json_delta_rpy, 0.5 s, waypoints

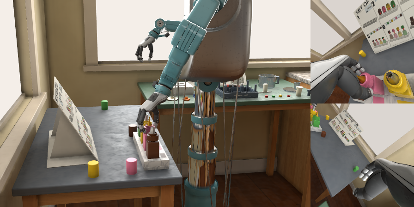R 299 -449 278, 0 0 -100, 87 50 0, 35, tips 16 22 124, 21 72 126, 4 72 125. L 261 336 127, 0 -1 -100, -70 -72 0, 53, tips 15 -13 124, 21 -81 125, 4 -80 125. Base. Camera 233 1664 588, 0 -96 -26, -100 -1 1

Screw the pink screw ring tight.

{"right": {"position": {"x": -0.2, "y": 0.1, "z": 0.1}, "rotation": {"roll": 0.0, "pitch": -0.1, "yaw": -0.1}, "grip": 0.37, "thumb": {"thumb_x": 0.2, "thumb_y": -0.9, "thumb_z": 0.0}}, "left": {"position": {"x": -0.6, "y": -2.1, "z": -0.6}, "rotation": {"roll": 0.5, "pitch": 0.0, "yaw": 17.0}, "thumb": {"thumb_x": 0.0, "thumb_y": -0.2, "thumb_z": 0.0}, "middle": {"middle_x": 0.0, "middle_y": 0.7, "middle_z": 0.0}}}
